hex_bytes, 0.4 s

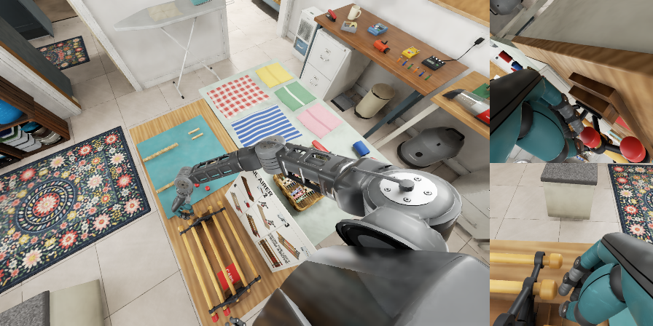R -256 793 100, 35 86 -37, -93 26 -27, 5, tips 15 37 124, 24 57 126, 6 57 125, -10 40 66. L -53 787 -284, -50 -1 87, -78 -43 -45, 5, tips 15 -37 124, 24 -59 126, 6 -57 125, -10 -40 66. Base. Camera 1733, 0 91 42, 100 0 0

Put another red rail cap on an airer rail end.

7CE8057C8800800800F1C8008008008008008008008008008008008007C88017C1800800800EA680182E7F58007D88008017CF7FE800800800800800800
